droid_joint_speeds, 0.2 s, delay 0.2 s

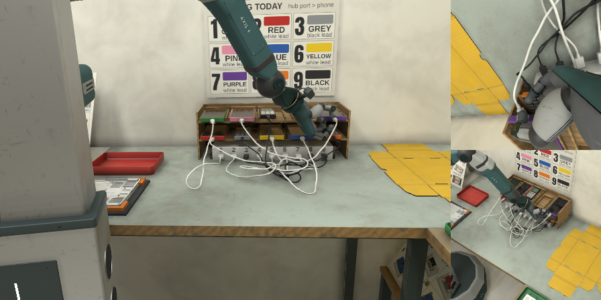R joints 73 66 82 -20 -172, 266 -722 946, 21 -98 -2, 11 5 -99, 7, tips 18 31 106, 18 63 107, 7 42 70. Torso joints 759. Base. Camera -713 -261 1178, 95 -14 -29, -15 -99 -3

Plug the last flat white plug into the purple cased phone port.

[-0.01, -0.35, 0.42, -0.09, 0.22, 0.90, 0.000, 0.000, 0.000, 0.000, 0.000, 0.000, 0.000, 0.000, 0.000, 0.000, -0.001, 0.000, 0.00]
